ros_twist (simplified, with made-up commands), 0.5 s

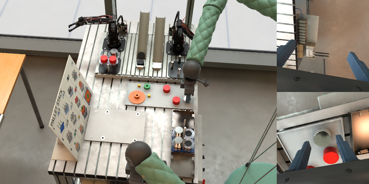R 572 -165 24, 0 0 -100, -11 99 0, 54. L 698 483 276, 0 0 -100, 0 100 0, 110. Base. Camera 566 1105 1601, 13 -61 -78, -98 -20 0

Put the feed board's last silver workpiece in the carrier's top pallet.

right_twist: {linear: {x: -0.001, y: -0.002, z: -0.024}, angular: {x: 0.00, y: 0.00, z: 0.00}}
right_gripper: {position: 0.054}
left_twist: {linear: {x: -0.001, y: 0.000, z: 0.000}, angular: {x: 0.00, y: 0.00, z: 0.00}}
left_gripper: {position: 0.110}
cmd_vel: {linear: {x: 0.000, y: 0.000}, angular: {z: 0.000}}
